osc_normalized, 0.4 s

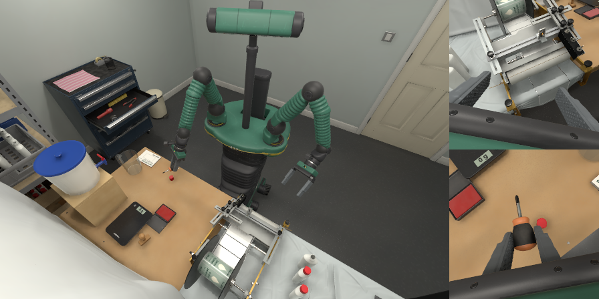R 453 -291 300, 34 -21 -92, -54 -84 -1, 35. L 336 391 373, 76 -31 -57, -57 -74 -36, 110. Base. Camera 1014 349 1326, -60 -31 -74, -45 89 -1

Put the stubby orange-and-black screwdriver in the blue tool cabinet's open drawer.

[-0.203, -0.322, 0.171, 0.007, 0.005, -0.431, 1.00, 0.000, -0.002, 0.001, 0.000, 0.000, 0.000, -1.00, 0.000, 0.000, 0.000]
